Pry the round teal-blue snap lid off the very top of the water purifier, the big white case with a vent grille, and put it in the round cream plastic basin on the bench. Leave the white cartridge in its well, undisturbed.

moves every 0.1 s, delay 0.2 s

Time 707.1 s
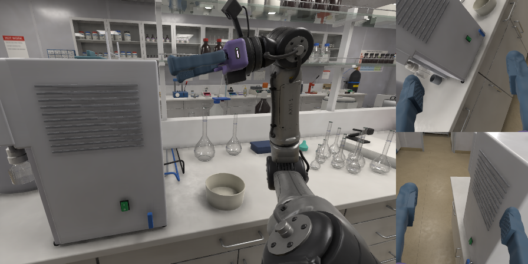C517 R489499342402521496499515599100e560564359 L407528262543535583572543445100e385573168

hold
R500498500 L500498500
R500494500e500494500 L500494500e500494500
R500488500e499488500 L500488500e500488500
R500482500e499483500 L500482500e500482500
R500478500e502478500 L500478500e500478500
R500474500e504473499 L500474500e499475501
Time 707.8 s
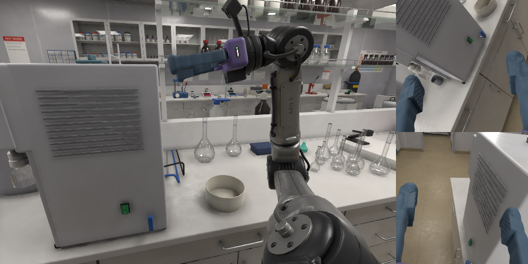C517 R488498342402521496499515599100e560564359 L407527262543535583572543445100e385572168

R500475500e503474500 L500475500e499476501
R500480500e500480500 L500480500e500480500
R500480500e500480500 L500480500e500480500
R500480500e499480500 L500480500e500480500
R501480500e499481500 L500481500e500481500
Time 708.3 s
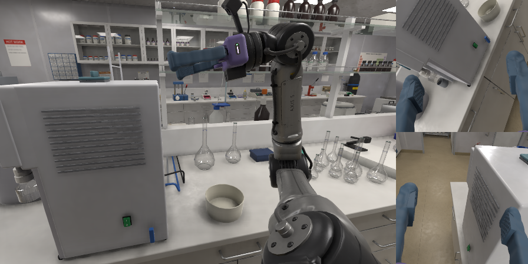C517 R488497342402521496499515599100e561562359 L407526262543535583572543445100e384571169

R500480500e500480500 L500481500e500481500
R500481500e500481500 L500481500e500481500
R500482500e499482500 L500481500e500481500
R500482500e499482500 L500481500e500481500
R500480500e500480500 L500480500e500481500
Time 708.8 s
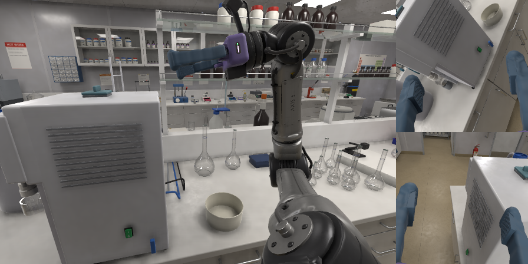C517 R489497342402521496499515599100e561563359 L407526262543535583572543445100e384572169

R500480500e500480500 L500481500e500481500
R500482500e499482500 L500482500e500482499
R500483500e499483500 L500483500e500482499
R499484500e499484500 L500484500e501483499
R500487500e495488500 L500487500e502486498
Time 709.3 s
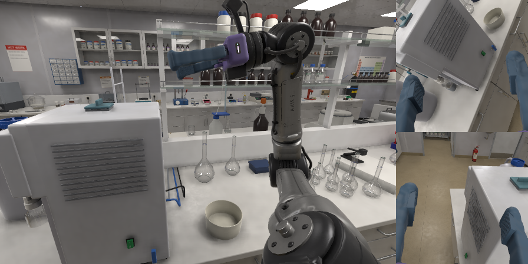C517 R489497342402521496499515599100e561563359 L407526262543535583572543445100e384572169

R500493500e495494500 L500493500e501492498
hold
hold
hold
hold
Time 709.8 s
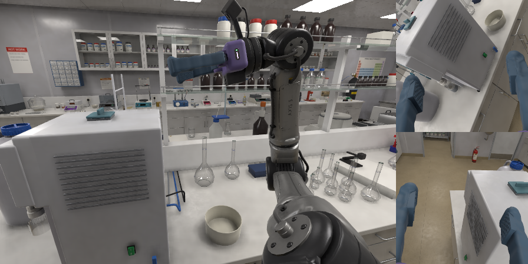C517 R488499342402521496499515599100e559564359 L407528262543535583572543445100e385573168

hold
R496502502
R490506505500501500460
R481511510499502499460
R473516516499502498460
R467520521499504497500
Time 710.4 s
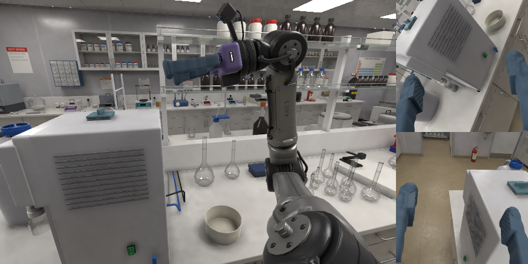C517 R485501343402521497500515599100e559565359 L407528262543535583572543445100e385573168

R465523525498506497469
R466523528497507496500
R469522532497509495500
R475519536497511493500
R481516538496512492500e514474500
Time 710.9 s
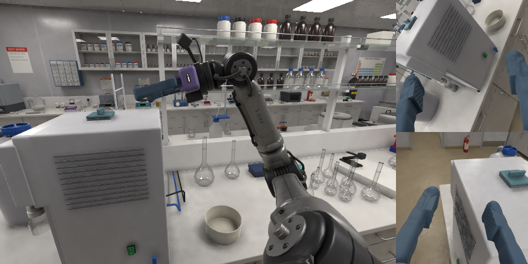C517 R467512357404528505511519598055e559567358 L407528262543535583572543445100e385573168

R490509540496513493500e507473501
R496503541496513493500e492483505
R498498538495513492500e474493510
R496493533495514492500
R490490527495514491500
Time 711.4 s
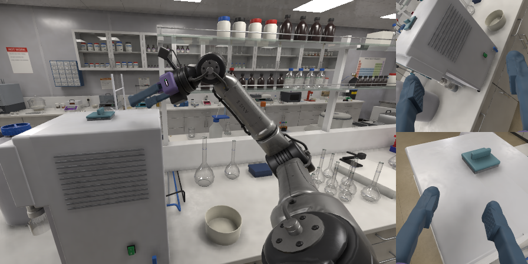C517 R460519378413543523535523591055e562556360 L407528262543535583572543445100e384573168

R483490519496514491500
R477491511496515491500
R474493506495515491500
R473496503495515491500
R472498501495515491500
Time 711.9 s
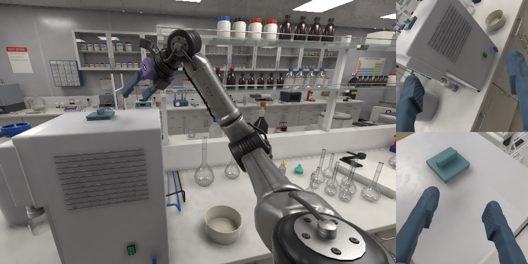C517 R453515389427558538558522578055e536550365 L407528262543535583572543445100e385573168

R473499500495515491500
R475500499496515490500e466473490
R476500498496514490500e471470488
R478500498495514491500e473470486
R478501498495515491500e473471483
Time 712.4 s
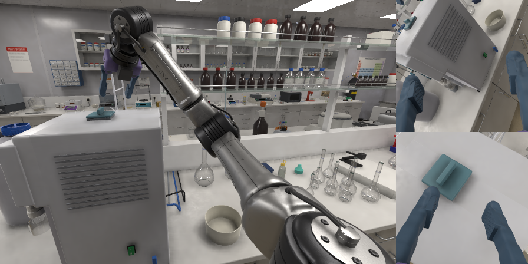C517 R438514390452573548581516556055e513537362 L407528262543535583572543445100e385573168

R478502498496514491500e471472480
R480502498496513492500e471474477
R483501498496512493500e471478475
R488500499497508495500
R492500499499505497500
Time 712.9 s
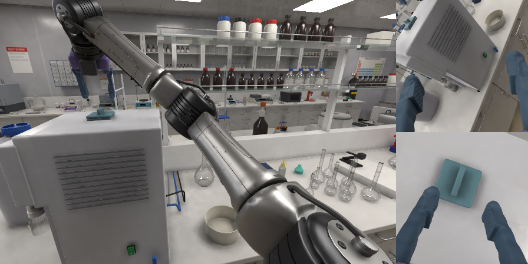C517 R425515389482585550596504529055e497521351 L407528262543535583572543445100e385573168

hold
hold
R500500500500500500500
hold
R499500500
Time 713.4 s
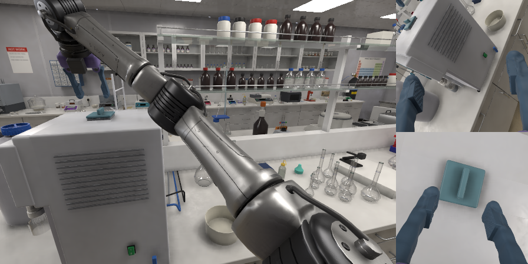C517 R422515388489586549597500522055e489516345 L407528262543535583572543445100e385573168

hold
R500500500500500500480
R499503503501500501500
R498508507503500501500
R498515514506500501500
R497521519508500502500
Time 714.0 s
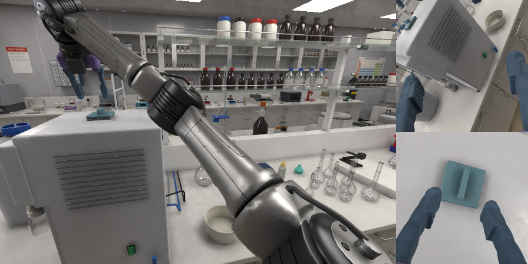C517 R422515389489586550597500522040e489517345 L407528262543535583572543445100e385573168

R497522519507500502500
R497520514505500501500
R497514508
R499508504
hold
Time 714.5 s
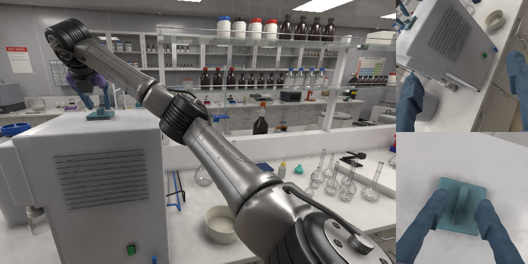C518 R420526397487579559598500522035e493525351 L407528262543535583572543445100e385573168

R500501500
R500500500500500501465
hold
hold
hold
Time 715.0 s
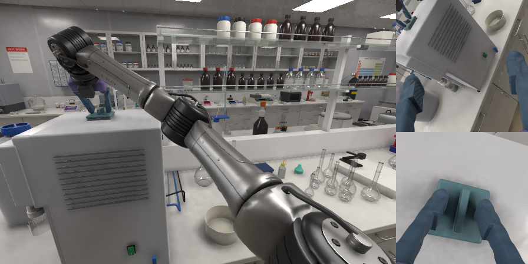C517 R420528398486579560598500522035e494527352 L407528262543535583572543445100e385573168

hold
hold
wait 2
R499499500501500500500
R499497499502500500500
R499495499503500500500
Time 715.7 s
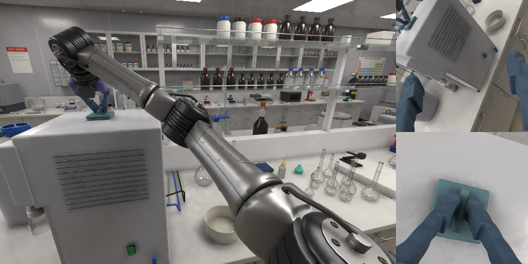C517 R420528398486579560598501522008e494527352 L407528262543535583572543445100e384573168

R499491499504499501500
R500487498503499501500
R501484499502500500500
R501485499
R500488498
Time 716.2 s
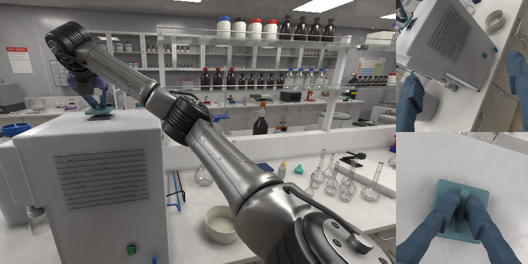C517 R420523398485576563597500523008e495526352 L407528262543535583572543445100e385573168

R500494499
hold
hold
R506498502500501501500
R513497504
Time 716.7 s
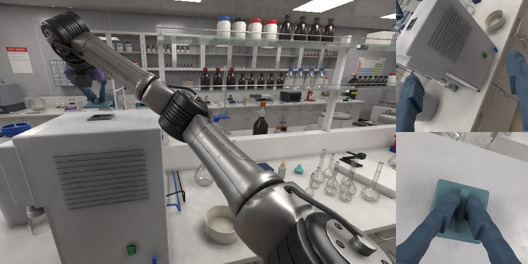C517 R420519397485576564597500523008e493522350 L407528262543535583572543445100e385573168

R524496509500502500500
R533495512499503500500
R540493515499503500500e532497513
R545494516499503500500e537497513
R549497516499504500500
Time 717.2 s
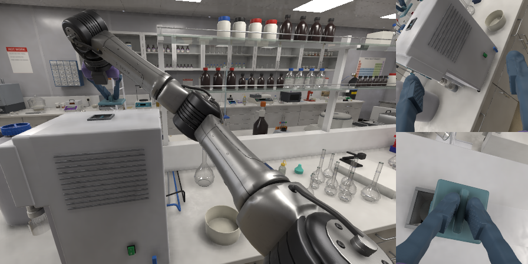C517 R432517402487576564598501519008e501523354 L407528262543535583572543445100e385573168

R550500516499505500500
R549503516499505499500
R549507516499504499500
R548512514500504500500
R546517512500505500500
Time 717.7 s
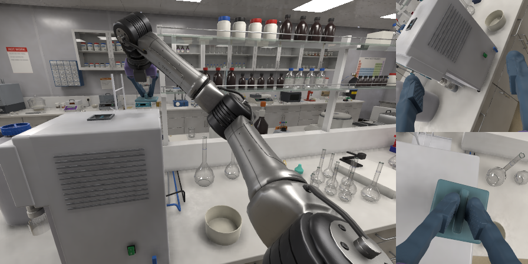C517 R459517411492576564599501511008e521525361 L407528262543535583572543445100e385573168

R542523511499505500500
R539528509499505500500
R537533507499505500500
R534537505499505500500
R530541502499504500500
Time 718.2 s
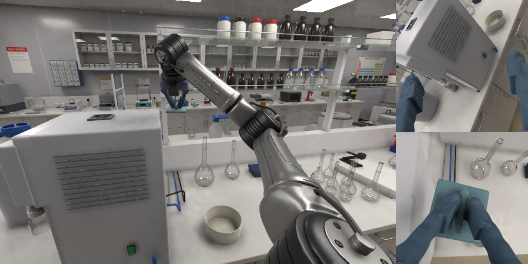C517 R481527416497576565600501504008e543535363 L407528262543535583572543445100e385573168

R526544500499504500500
R523545498499505500500
R520546497499505500500
R518546496499505500500
R517547495499505500500
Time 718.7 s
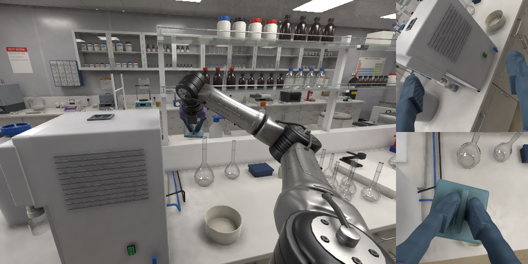C517 R498553417503577564600501493008e563545359 L407528262543535583572543445100e385573168

R516548494499505500500
R516550493499505500500
R516551493499505500500
R515551492499505500500
R515549491499505500500
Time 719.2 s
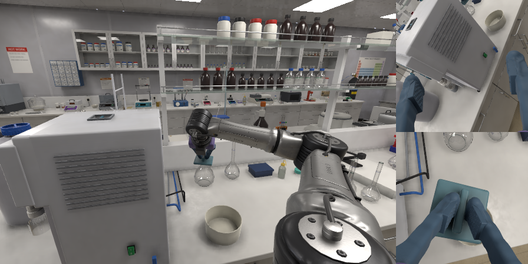C517 R507580414510578562599501484008e576547353 L407528262543535583572543445100e385573168

R515548491499505501500
R515548492499506501500
R516548491499506500500
R516549490499505500500
R517549490500505500500
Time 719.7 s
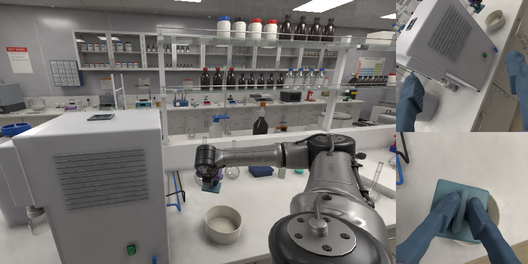C517 R515605410515578560597501474008e581547350 L407528262543535583572543445100e385573168

R516544491500505500500
R514536492499505500500
R509525495
R506515497499502500500
R503506498
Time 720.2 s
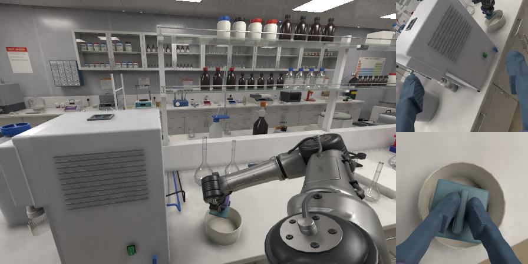C517 R524630405521579558594501465008e579548351 L407528262543535583572543445100e385573168

R501501499500500500500
hold
R500500500
R500501500
R500506501
R501514502
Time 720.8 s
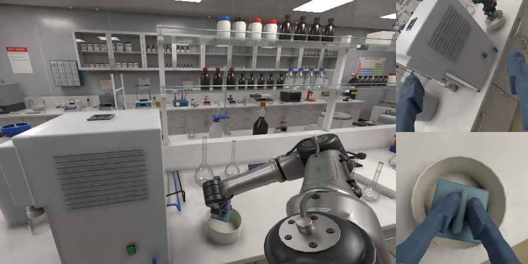C517 R525634404522579557593501463008e578548352 L407528262543535583572543445100e385573168

R503526505
R504535507
R505537506
R504534505
R503526504
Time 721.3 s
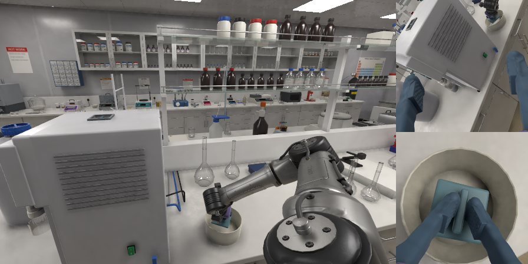C517 R527645406522579557593501463008e574552354 L407528262543535583572543445100e385573168

R502518503e490506505
R501511501e492502504
R499505501
hold
hold
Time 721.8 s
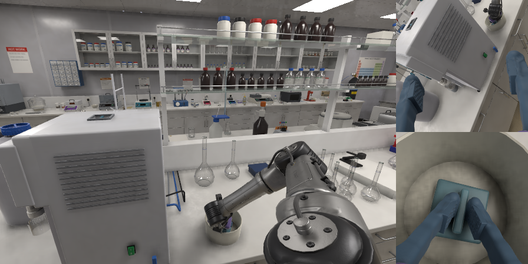C517 R528658408522579557593501463008e567556357 L407528262543535583572543445100e385573168

hold
R500501500500500500536
hold
hold
hold
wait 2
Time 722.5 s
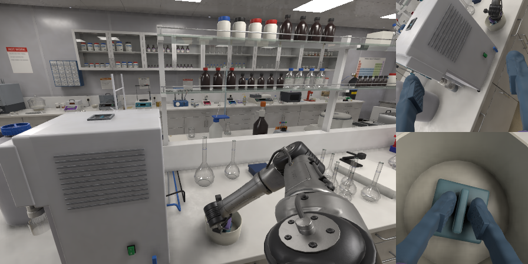C517 R528659408522579557593501463027e567556357 L407528262543535583572543445100e385573168

R500497499
R500493498
R499485497
R498476495
R496467491
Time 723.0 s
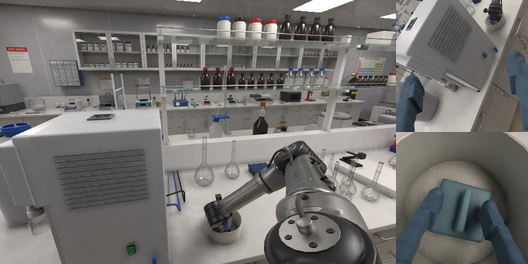C517 R528658408522579557593501463044e568556357 L407528262543535583572543445100e385573168

R495460487
R494458485
R493457483
R493461483
R494467485
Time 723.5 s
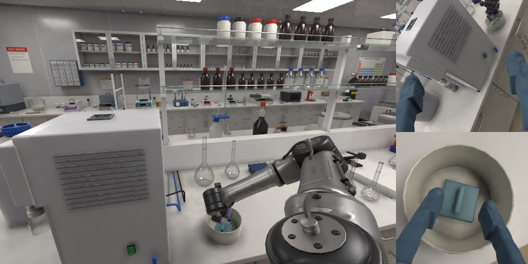C517 R526639402522579557593501464044e577550352 L407528262543535583572543445100e385573168

R496475488
R497483492
R498491496
R499497499
hold
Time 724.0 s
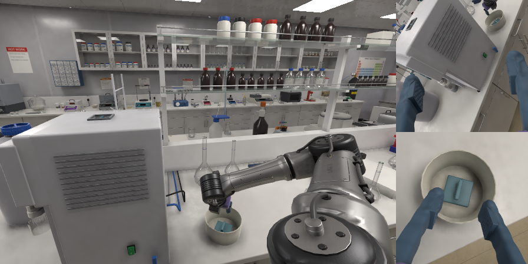C517 R523622395522579557593501464044e583547348 L407528262543535583572543445100e385573168

hold
hold
hold
hold
hold
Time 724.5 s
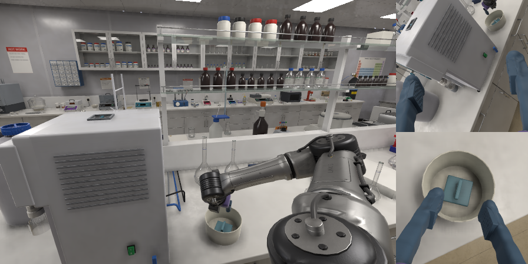C517 R523621394522579557593501463044e583547348 L407528262543535583572543445100e385573168

hold
hold
hold
hold
hold
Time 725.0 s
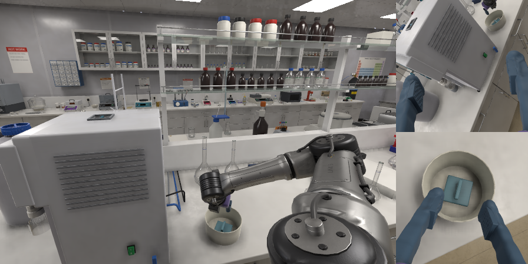C517 R523621394522579557593501463044e583547348 L407528262543535583572543445100e385573168

done
